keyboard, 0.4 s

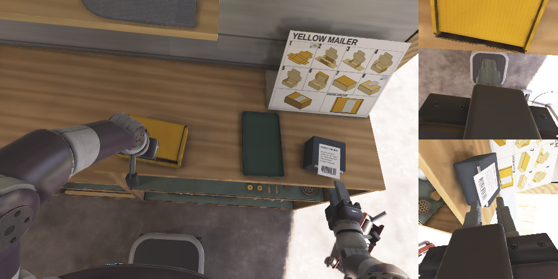R 460 723 135, 20 41 89, 9 -91 40, 28. L -130 687 219, 2 99 10, 99 0 -17, 0. Base. Camera 844, 8 93 37, 100 -8 0

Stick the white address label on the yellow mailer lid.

R> d4 f34 w25 i18 l4 L> d1
